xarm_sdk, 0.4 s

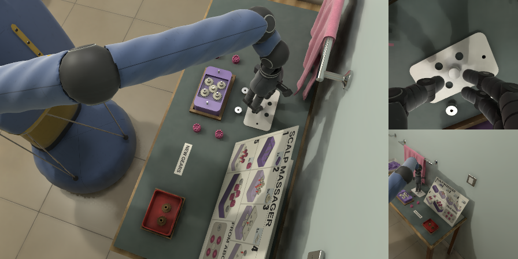R 834 301 64, 0 0 -100, -34 -94 0, 27, tips 0 -25 177, 15 24 178, -15 24 178. Camera 942 -239 1114, -23 30 -93, 87 48 -5
arm.set_servo_cartesian([834.2, 301.0, 63.6, -180.0, -0.1, -19.7])
arm.set_gripper_position(150)
arm.move_thumb(0.0, -25.4, 176.5)
arm.move_index(15.2, 24.0, 177.9)
arm.move_middle(-15.2, 24.0, 177.9)

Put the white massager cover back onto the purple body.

arm.set_servo_cartesian([832.9, 300.3, 49.5, -180.1, -0.2, -19.6])
arm.set_gripper_position(151)
arm.move_thumb(0.0, -25.5, 176.5)
arm.move_index(15.2, 24.0, 177.8)
arm.move_middle(-15.2, 24.1, 177.9)
